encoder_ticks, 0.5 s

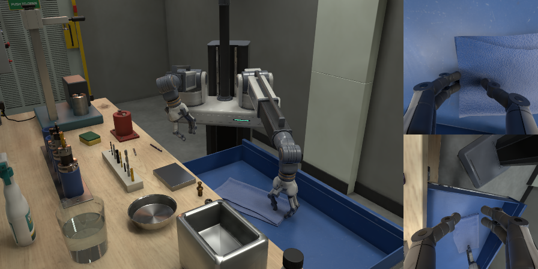R joints -4 102 28 17 -109 -143, 450 -72 964, -15 27 -95, -86 44 26, 36, tips 0 -27 145, 12 26 147, -12 26 146. L joints 18 82 217 2 -84 44, 644 348 766, -3 -5 -100, -46 -88 6, 35, tips 0 27 146, 12 -25 146, -12 -26 146. Torso joints 591. Camera 1743 344 1563, -88 -24 -41, -25 97 -3
2001,3213,28,2244,804,421,36,0,-27,145,12,26,147,-12,26,146,2248,2979,217,2076,1088,2553,35,0,27,146,12,-25,146,-12,-26,146,591

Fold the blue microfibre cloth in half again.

2001,3214,28,2244,804,421,36,0,-27,145,12,26,146,-12,27,146,2248,2975,218,2077,1092,2553,27,0,23,145,12,-22,147,-12,-22,147,591
